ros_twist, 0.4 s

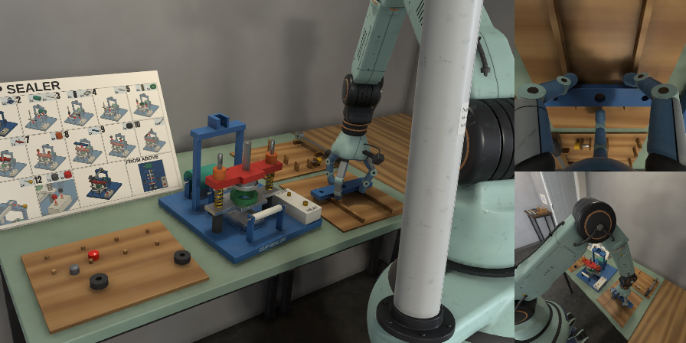R 393 -209 30, 0 0 -100, 55 84 0, 76, tips 0 -46 146, 40 23 147, -40 23 146. Base. Camera -325 650 571, 71 -56 -43, -60 -80 7

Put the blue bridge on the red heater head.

twist: {linear: {x: 0.000, y: 0.000, z: 0.000}, angular: {x: 0.00, y: 0.00, z: 0.00}}
gripper: {position: 0.061}
thumb: {thumb_x: 0.000, thumb_y: 0.025, thumb_z: 0.000}
index: {index_x: -0.018, index_y: -0.011, index_z: 0.000}
middle: {middle_x: 0.012, middle_y: -0.006, middle_z: 0.005}
cmd_vel: {linear: {x: 0.000, y: 0.000}, angular: {z: 0.000}}
